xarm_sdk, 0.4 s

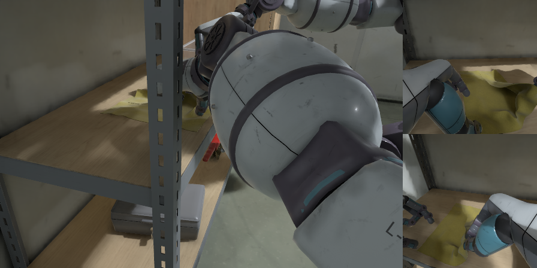R 548 -239 547, -2 55 -83, 100 4 0, 0, tips 21 50 154, 25 67 156, 9 56 78. L 562 -76 506, 8 -59 -80, -100 -5 -6, 38, tips 21 -18 153, 21 -98 155, 9 -54 93. Camera 359 517 757, 22 -86 -45, -96 -27 4
right.set_servo_cartesian([547.5, -238.9, 546.9, -179.9, -33.6, 92.3])
right.set_gripper_position(0)
right.move_thumb(21.1, 50.4, 153.7)
right.move_index(24.9, 66.6, 155.6)
right.move_middle(8.6, 55.6, 78.3)
left.set_servo_cartesian([561.5, -75.9, 505.6, -175.4, -36.6, -89.9])
left.set_gripper_position(269)
left.move_thumb(21.1, -18.1, 153.1)
left.move_index(21.3, -97.9, 154.7)
left.move_middle(8.7, -54.2, 92.8)

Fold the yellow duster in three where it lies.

right.set_servo_cartesian([552.8, -239.5, 561.8, -180.2, -35.9, 92.7])
right.set_gripper_position(3)
right.move_thumb(22.9, 67.5, 147.4)
right.move_index(28.0, 47.9, 148.7)
right.move_middle(8.6, 55.3, 78.5)
left.set_servo_cartesian([561.5, -75.8, 505.6, -175.5, -36.7, -89.9])
left.set_gripper_position(271)
left.move_thumb(21.1, -18.0, 153.1)
left.move_index(21.3, -98.2, 154.8)
left.move_middle(8.6, -54.3, 92.6)
